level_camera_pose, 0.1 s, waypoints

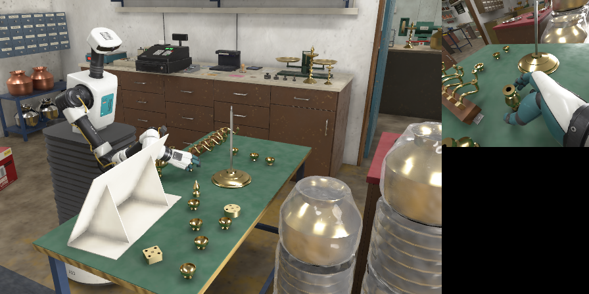R -148 698 1573, 22 67 71, 96 0 -30, 66, tips 15 6 124, 24 87 125, 6 87 125, -10 40 66, -21 39 60. Base. Camera 740, 0 37 93, 100 1 0
R463675643522567571596500470066t500500500i500500500m500500500r500500500l500500500 B500500500

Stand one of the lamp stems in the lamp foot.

R463675643522567571596500470048t500509500i500490500m500490500l501500500
